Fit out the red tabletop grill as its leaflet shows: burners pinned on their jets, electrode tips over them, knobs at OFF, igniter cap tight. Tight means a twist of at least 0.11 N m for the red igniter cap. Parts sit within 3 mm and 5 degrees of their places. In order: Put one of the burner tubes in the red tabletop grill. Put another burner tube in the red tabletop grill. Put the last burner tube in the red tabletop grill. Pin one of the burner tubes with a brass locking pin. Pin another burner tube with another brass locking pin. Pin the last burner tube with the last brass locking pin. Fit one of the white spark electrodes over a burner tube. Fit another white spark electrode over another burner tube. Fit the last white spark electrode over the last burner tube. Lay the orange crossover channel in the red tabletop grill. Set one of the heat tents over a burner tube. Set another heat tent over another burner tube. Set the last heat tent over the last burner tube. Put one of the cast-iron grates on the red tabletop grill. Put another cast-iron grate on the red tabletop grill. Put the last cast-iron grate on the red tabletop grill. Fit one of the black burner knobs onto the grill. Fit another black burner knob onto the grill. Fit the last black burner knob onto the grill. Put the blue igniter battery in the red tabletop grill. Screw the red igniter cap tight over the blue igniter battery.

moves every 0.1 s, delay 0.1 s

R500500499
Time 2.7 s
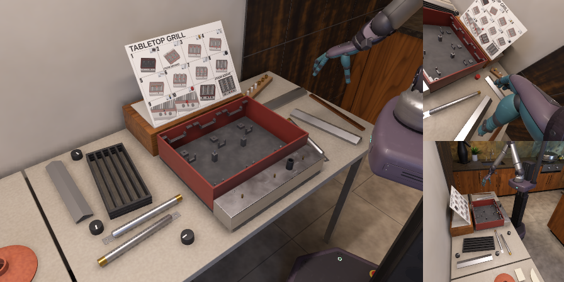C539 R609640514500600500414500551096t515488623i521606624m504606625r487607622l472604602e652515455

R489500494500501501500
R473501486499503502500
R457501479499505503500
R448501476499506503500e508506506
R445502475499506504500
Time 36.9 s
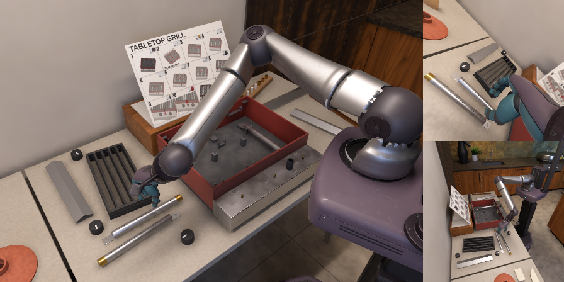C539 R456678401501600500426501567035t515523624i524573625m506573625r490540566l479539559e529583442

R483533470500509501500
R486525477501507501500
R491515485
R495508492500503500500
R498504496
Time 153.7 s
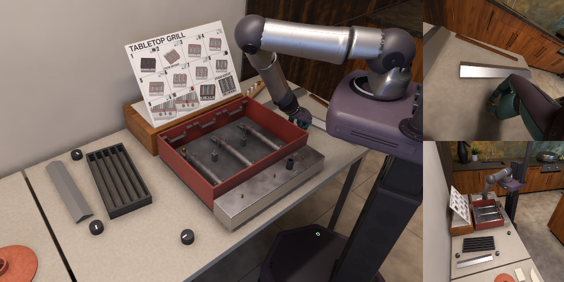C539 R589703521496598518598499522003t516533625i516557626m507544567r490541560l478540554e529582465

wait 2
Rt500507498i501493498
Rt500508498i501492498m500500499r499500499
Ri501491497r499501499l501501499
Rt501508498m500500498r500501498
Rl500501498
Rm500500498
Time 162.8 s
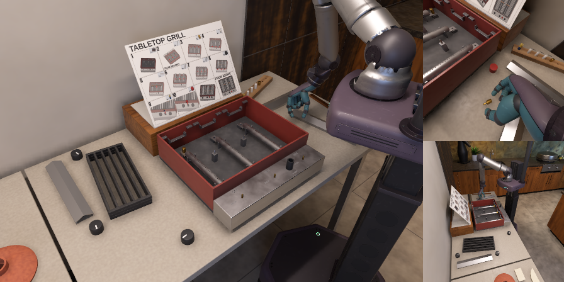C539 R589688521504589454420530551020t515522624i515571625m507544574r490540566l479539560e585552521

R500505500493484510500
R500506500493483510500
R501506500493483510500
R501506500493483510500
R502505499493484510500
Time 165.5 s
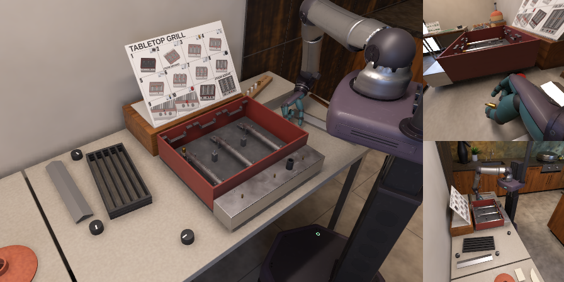C539 R587700522515572432402500478015t515526624i515568625m506544573r490541565l479539559e588588529

R501505499t500504499i500495499m500500499r500500499l500500499
Rt500497501i500502501m500500501r500500501l500500501
Rt500503500i500497499r500499500l501500500
R500500499500499500500t500497501i500502501r500500501l500500501
Rt500499500
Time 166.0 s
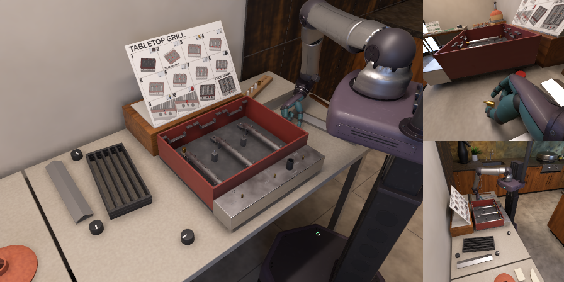C539 R588702522515572432402500478014t515527624i515567625m507544573r490540566l479539559e588590529

hold
hold
R501501499t500501500i499499499
R501502499t500499500
R501503500t500504500i500494499m500500499r500500499l500500499
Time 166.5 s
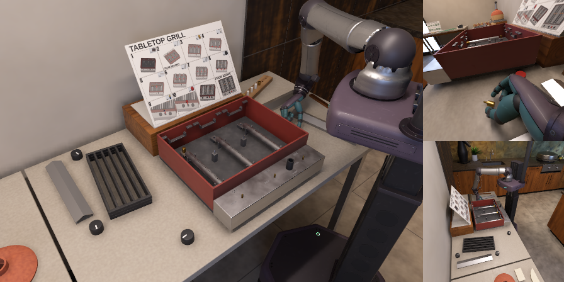C539 R588702522516572432403500477014t515526624i515567625m507544574r490541566l479539560e588590529

R500504500t500502500i500499500m500500501r500499500l501500500
R500504500t501504500i501498500m499500500r500500499l500500499
R500503499t500499500i500502500m500500501r500500501l500500501
Rt500503499i500497499m500500499r500500499l500500499
R501501499t500499500i500501500m500500501r500500501l500500501
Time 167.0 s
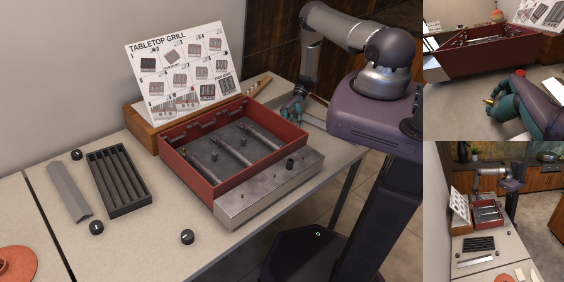C539 R588704523516572432403500477010t515529624i515564625m506544574r490540566l479539559e588592529

Ri500501501
Rm500500501
hold
Rt499499501i499500500
hold
Rt499498501
R500500499t499504500i500494500
Rt499505500
Ri501494500
Rt499505500i501493500
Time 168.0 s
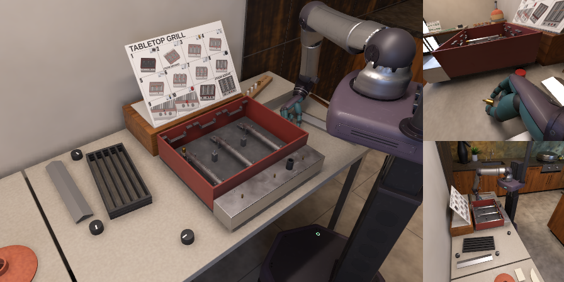C539 R588704523516572432403500477007t516531625i515562626m507543575r490540566l478539560e588592529

Rt499505500i501494500
Rt499506499i500498499
Ri501495498m500500499r500500499l500500499
Rt500510496i502491496m500500497r500500497l501500497
R500499498i502489497
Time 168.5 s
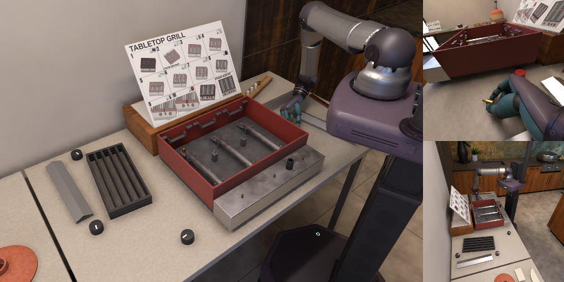C539 R588704523516572432403500477003t516534625i516558626m507544574r490540566l478539560e588592529

R500496499t500510497m500500497r500500497
R500492499t499507498i500493498m500500497r500500497l501500497
R500488500t500505499i500494498m500500497
R501487499m500500497r500501497l500500498
R501489499l500501499
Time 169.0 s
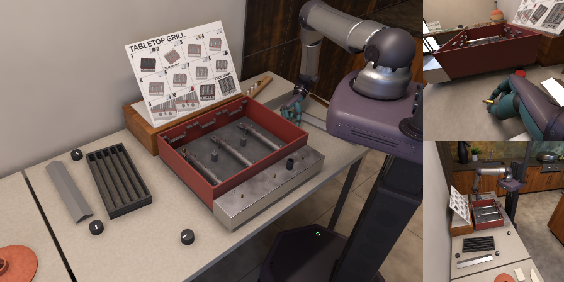C539 R587701523516572432403500477002t515534625i516558626m507544569r490540561l479539555e587589529

R501491499t502506498
R500494499
R500496499
Re502496501
hold
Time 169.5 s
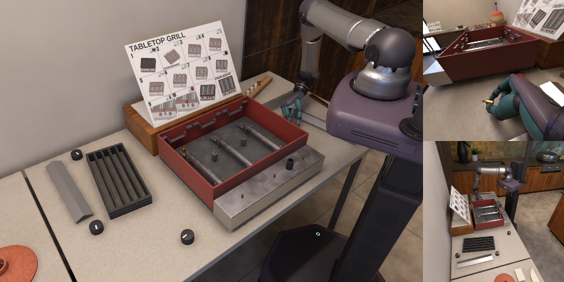C539 R588699523516572432403500477002t516533624i516557626m507544568r490541560l479540554e587587529

hold
hold
R499484498504499501500
R498470498509499502500
R497458498513498503500e492441492
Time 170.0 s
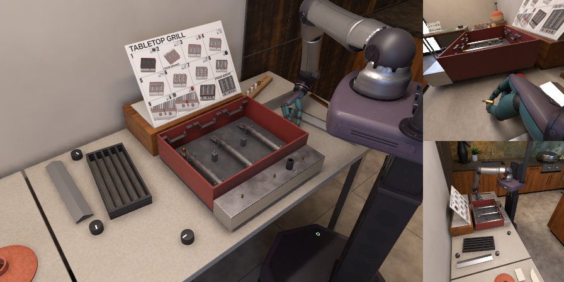C539 R587697523516573434403500477002t516533624i516557626m507544568r490541560l479540554e586582528

R497455498514498504500
R497453497514497504500
R495453497514497504500t500507498
R488457495515496505500t500508498i501493498m500500499
R480462493517495506500t500509498i501492498m500500498r500501499l500500499
